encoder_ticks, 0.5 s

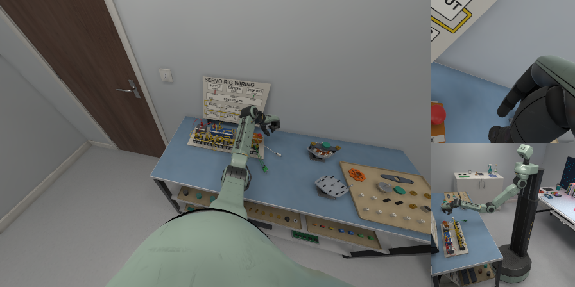R joints 24 42 68 -44 -77 29, 694 -435 135, -19 -36 -91, 49 -84 23, 6, tips 20 38 148, 21 75 150, 8 52 89, -13 48 79. Torso joints 621. Base. Head -8 50. Camera 107 -10 777, 64 -9 -76, -13 -99 0
2318,2530,2818,1552,1168,2373,6,20,38,148,21,75,150,8,52,89,-13,48,79,621,0,0,2048,1961,2614

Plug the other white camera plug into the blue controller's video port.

2357,2449,2855,1544,1232,2041,7,19,38,148,20,75,150,8,52,90,-13,49,79,621,0,0,2048,1963,2615
